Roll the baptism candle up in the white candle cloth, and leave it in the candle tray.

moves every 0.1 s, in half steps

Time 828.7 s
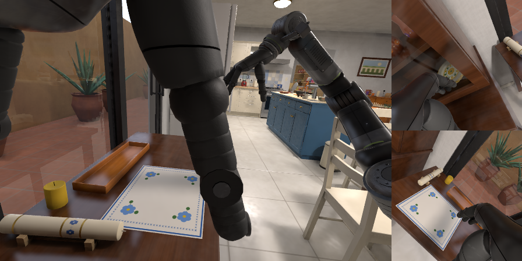C518 R538515389500600501400500490096t515488623i521606624m504606625r487607622l472604602e622513399 L494516265500600499599500510096t515512623i521394624m504394625r487393622l472396602e541516209

R502498498 L502498498
B501498499
B503491495
B505482490
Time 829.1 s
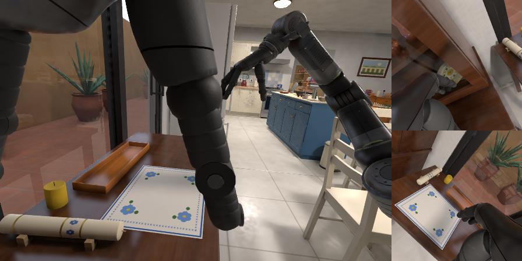C518 R538515392500600501400500491096t515488623i521606624m504606625r487607622l472604602e622513400 L493516268500600500600500509096t515512623i521394624m504394625r487393622l472396602e540516211

B507473485
R501500506 B510465481
B512457477
B513451474
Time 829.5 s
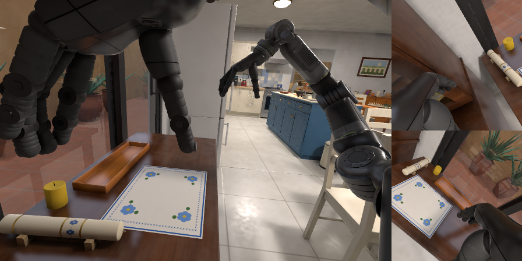C518 R540515414500600501400500497096t515488623i521606624m504606625r487607622l472604602e624513415 L486516293500600499600500503096t515512623i521394624m504394625r487393622l472396602e531516231

B514447471
B515442468
B515440467
B516439467
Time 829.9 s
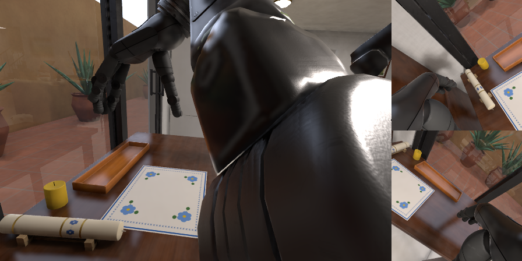C518 R545516447500600501400500507096t515488623i521606624m504606625r487607622l472604602e629513439 L480516332500600499600500494096t515512623i521394624m504394625r487393622l472396602e519516264

B516439467
B515442469
B515445470
B513450473
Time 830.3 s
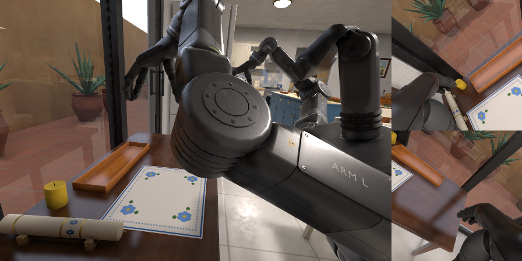C518 R553516479500600500401500516096t515488623i521606624m504606625r487607622l472604602e636513463 L478516370500600499599500484096t515512623i521394624m504394625r487393622l472396602e509516300

B512455475
B510462479
B509470483
B506478488
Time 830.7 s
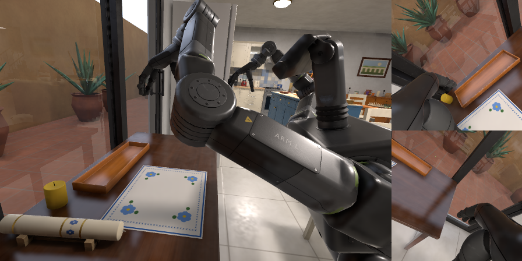C518 R559516499500600500402500522096t515488623i521606624m504606625r487607622l472604602e642513479 L478516394500600499598500478096t515512623i521394624m504394625r487393622l472396602e505516324

B504487493
hold
hold
B500500500
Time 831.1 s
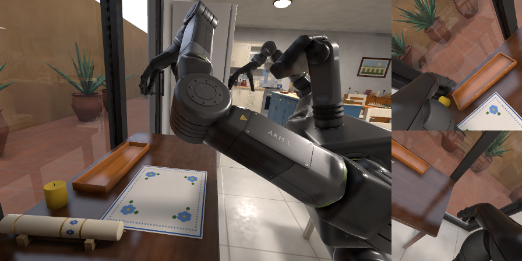C518 R560515500500600501403500523096t515488623i521606624m504606625r487607622l472604602e643513482 L478516396500600499597500478096t515512623i521394624m504394625r487393622l472396602e504516329

R504490501e497506510 L504490501
R508478503500500502500e493500519 L508472503500500502500e511476508
R510458499e495486523 L510452499e519462507
R509442493e493468521 L509440493e521456511
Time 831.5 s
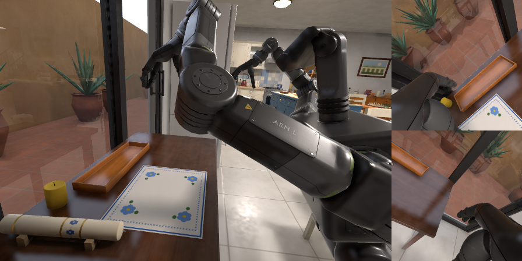C518 R562509501499600501403499523096t515488623i521606624m504606625r487607622l472604602e642512485 L479510397499600499597501478096t515512623i521394624m504394625r487393622l472396602e506512330

R505438493e491456517 L505438493e522458517
R501446496e496456514 L501448496e520462517
R498454500500500500500e501456510 L498454500500500500500e520464513
R498456500e501458508 L498458500e518466513
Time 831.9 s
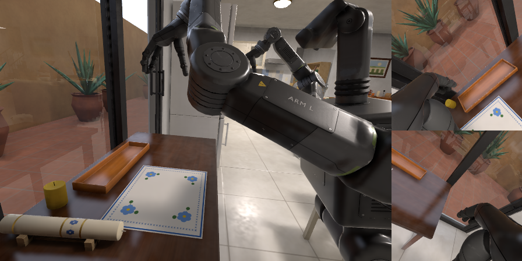C518 R562499501499600501403499523096t515488623i521606624m504606625r487607622l472604602e642503488 L479499397499600499597501478096t515512623i521394624m504394625r487393622l472396602e511503333

R498456498e501458506 L500458498e518468513
R498458498e501460508 L500462498e516470513
R496462497e501462508 L498464498e516470513
R496468497500500500500e499468510 L496474499500500500500e514478514
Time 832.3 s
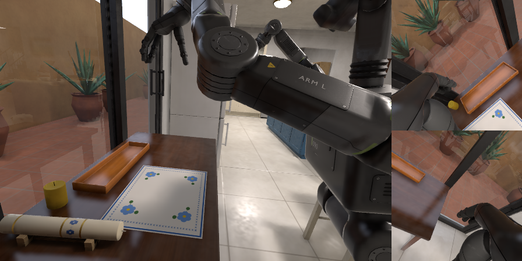C518 R561491501499600501403499523096t515488623i521606624m504606625r487607622l472604602e642494489 L479492397499600499597501478096t515512623i521394624m504394625r487393622l472396602e514497335

R496484499500500498500e494484511 L496488497e508492513
L496498497500500498500
hold
L500498498500500500500
